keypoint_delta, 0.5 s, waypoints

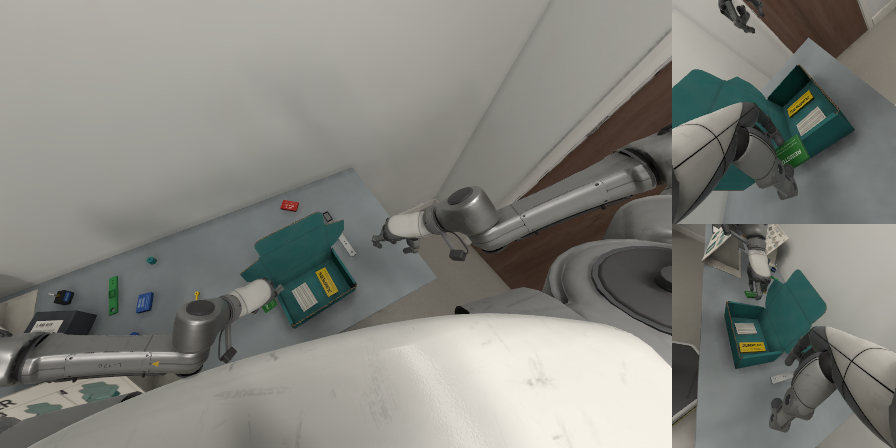R 158 576 279, 0 100 0, -97 0 25, 36, tips 13 15 126, 16 87 128, 7 47 80, -11 44 71. L -206 687 170, -13 97 21, -79 3 -62, 20, tips 16 -26 123, 17 -75 124, 7 -49 67, -11 -47 60. Base. Head -13 58. Camera 798, 0 85 53, 100 0 0

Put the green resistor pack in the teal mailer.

R501500499495500502504500499t500500500i500499499m500500500r500500499 L589532535516500515497501492t501485495i502513495m500501501 B500500500
